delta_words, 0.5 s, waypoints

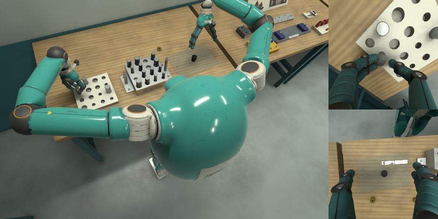R 271 724 772, 14 94 -31, -91 0 -41, 126, tips 0 -75 146, 12 74 147, -12 74 147. L -374 837 518, 0 100 0, 94 0 -34, 24, tips 0 21 145, 12 -20 146, -12 -20 146. Base. Camera 1771, 7 89 44, 100 -8 0

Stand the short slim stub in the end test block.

R right 0m500500500 L down 7 close 8t500496500i500505500m500504500 B500500500
